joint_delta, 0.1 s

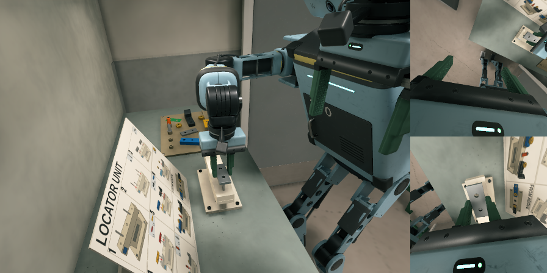R joints 115 5 -87 77 -90 94 -6, 513 31 987, 1 -1 -100, 98 -20 1, 31. L joints 149 51 -89 97 118 -115 52, 432 292 1239, 0 0 -100, 0 -100 0, 110. Torso joints 433. Base. Camera 721 501 1407, -28 -81 -51, -93 36 -5

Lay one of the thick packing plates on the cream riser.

R495500497501496495500469 B500500500
